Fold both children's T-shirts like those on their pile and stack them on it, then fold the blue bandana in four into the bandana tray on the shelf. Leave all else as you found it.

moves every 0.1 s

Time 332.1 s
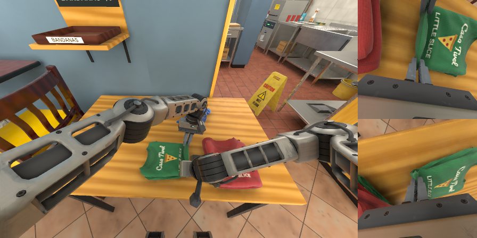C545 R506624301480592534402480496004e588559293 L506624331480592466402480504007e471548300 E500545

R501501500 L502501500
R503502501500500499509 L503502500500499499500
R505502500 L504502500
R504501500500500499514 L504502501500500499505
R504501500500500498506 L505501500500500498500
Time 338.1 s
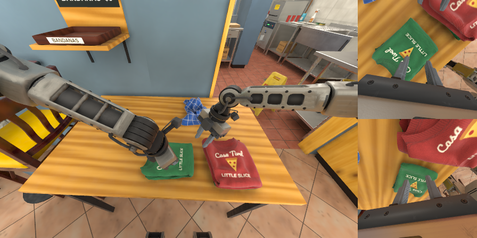C545 R520604323468594486554506416039e597532294 L492603305525594524556506417040e413518302 E500545

R494502508501482500500 L506503492501482500500e519509507
R493502507501482500500 L507503492501482500500
R492503506500483500500e483503510 L507503493500483500500
R492503506500484500500e482502510 L508503494500483500500
R493504506500484500500e483501509 L508503496500484500500
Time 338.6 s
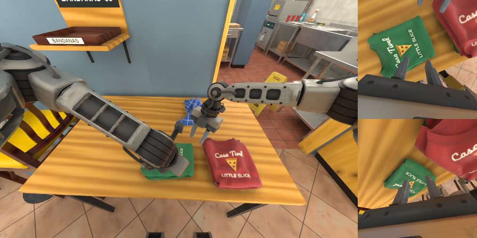C545 R516605327474594477578507438039e588534299 L496605301516594531579507439040e424523306 E500545

R493505505500484500500 L508504496499484500500
R492504505501485500500 L508504497500485500500
R492504504500486500500 L508505497500485500500
R493505503500486500500 L508505498500486500500
R493506503500487500500 L508505500500487500500
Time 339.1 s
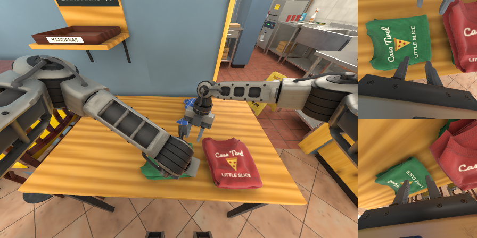C545 R512607329481594470592507462039e579536303 L500606300507594534593506463040e434529308 E500545

R493506503500487500500 L507506500500487500500
R494505503500488500500 L507507500500487500500
R494506502501488500500 L507507500500488500500
R495506502501489500500 L507506500500489500500e514506500
R495506501500489500500 L506505501500490500500e512503500
